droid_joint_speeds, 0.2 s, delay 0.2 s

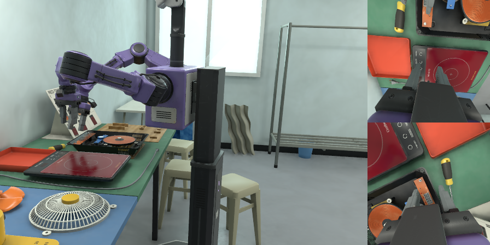R joints 119 1 44 80 -18 -49 -29, 530 64 111, 3 34 -94, 100 -7 0, 50. L joints 120 52 63 112 -45 -97 -2, 465 205 180, 0 1 -100, -100 -7 0, 41. Torso joints 734. Base. Camera -405 1426 510, 27 -94 -22, -96 -29 4

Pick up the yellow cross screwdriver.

[-0.53, -0.29, 0.08, -1.08, 0.19, -0.53, -0.23, 0.47, 0.01, 0.00, 0.00, 0.01, 0.00, 0.00, 0.01, 0.57, 0.000, 0.000, 0.000, 0.00]
